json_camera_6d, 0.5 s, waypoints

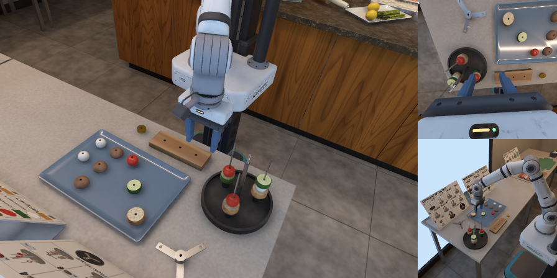R -17 5 682, -9 71 70, -87 -39 28, 54. Base. Camera 708, 10 -71 -70
{"arm": {"position": [-0.017, 0.005, 0.682], "rotation": [-0.475, 0.583, -0.659, -0.875, -0.392, 0.284], "gripper": 0.054}, "base": [0.000, 0.000, 0.000]}

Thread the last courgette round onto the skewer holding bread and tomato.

{"arm": {"position": [-0.181, 0.079, 0.767], "rotation": [-0.475, 0.580, -0.661, -0.874, -0.395, 0.282], "gripper": 0.054}, "base": [0.000, 0.000, 0.000]}
